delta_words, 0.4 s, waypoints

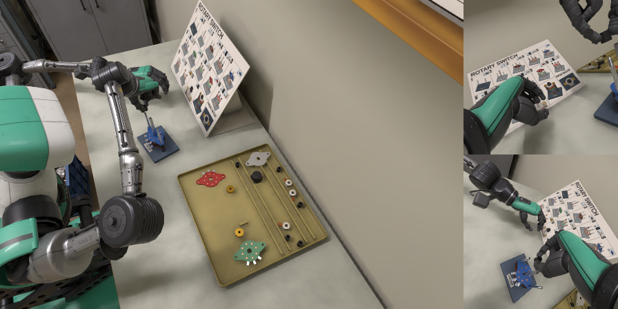R -251 640 627, 0 100 -1, 27 1 96, 1, tips 15 35 124, 16 58 125, 7 45 63, -10 43 56, -22 42 51. L -235 728 779, 64 75 -16, -77 63 -14, 20, tips 15 -30 124, 21 -64 125, 4 -65 125, -12 -65 122, -27 -67 109. Base. Camera 806, 2 82 58, 100 -2 0

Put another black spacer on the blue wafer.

R left 6 down 12 away 8 tipaway 0 close 1t502505499i501495499m500500502r500499502l500500501 L near 1 tipaway 0 open 1t500500500i500500500m500500500r500500500
